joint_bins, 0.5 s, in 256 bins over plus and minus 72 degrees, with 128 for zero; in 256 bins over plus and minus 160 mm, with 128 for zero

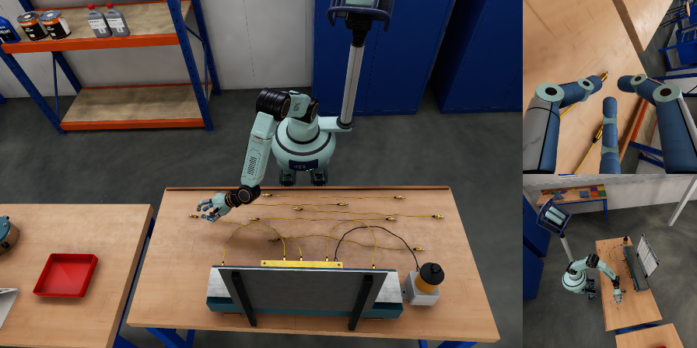R joints 25 36 104 92 -47 20, 426 -426 89, -1 -84 -54, -87 -25 42, 21, tips 0 -19 147, 16 9 147, -16 9 146. Torso joints 280. Base. Camera 1204 -18 1310, -62 -11 -78, -6 99 -10

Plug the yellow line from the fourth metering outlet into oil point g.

130 132 122 134 126 125 37 128 128 128 128 128 128 128 128 128 128 128 128 128
